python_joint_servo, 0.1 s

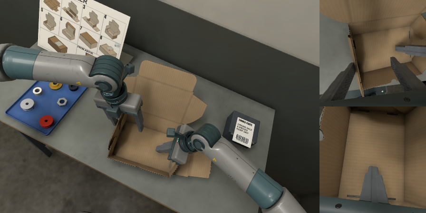R joints 69 57 -80 114 -92 65 -30, 540 -213 19, 5 42 -90, 99 -12 0, 0. L joints 90 14 -85 98 -87 83 -99, 554 -78 147, -1 -21 -98, -7 -98 21, 84. Torso joints 652. Camera 266 -156 806, 51 -2 -86, 20 -97 14
right.servo_j([1.196, 1.001, -1.400, 1.995, -1.601, 1.129, -0.519])
right.gripper.move(0.000)
left.servo_j([1.570, 0.236, -1.481, 1.717, -1.527, 1.452, -1.734])
left.gripper.move(0.084)
torso.move(0.652)

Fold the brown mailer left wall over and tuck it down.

right.servo_j([1.179, 0.992, -1.410, 1.983, -1.619, 1.115, -0.523])
left.servo_j([1.555, 0.238, -1.468, 1.724, -1.531, 1.423, -1.731])
torso.move(0.651)
